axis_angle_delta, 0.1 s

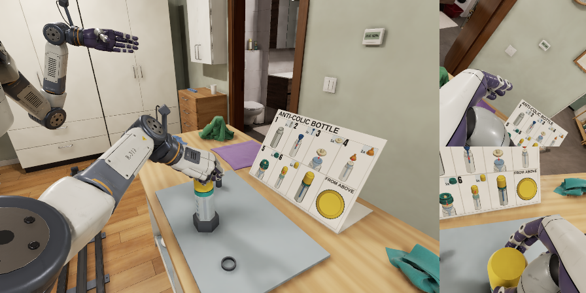R 551 -153 191, 26 46 -85, 86 -51 -1, 47, tips 15 13 125, 24 75 125, 6 75 125, -10 42 56, -22 42 51. L 447 274 543, 53 -82 -22, -84 -54 0, 96, tips 15 12 123, 21 -106 124, 4 -106 125, -13 -107 122, -28 -104 102. Base. Camera 341 -683 525, 41 82 -40, 89 -46 -3

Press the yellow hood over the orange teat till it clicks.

right position: 0.0 -0.1 -0.6; rotation: -1.00 0.08 0.00 0.5; gripper: 3.2; thumb: 0.2 3.3 -0.8; index: -0.2 -1.7 -0.4; middle: 0.0 -1.6 -0.5; ring: 0.0 0.0 0.1; little: 0.0 0.0 0.0
left position: 0.0 0.0 0.0
base: 0.0 0.0 0.0
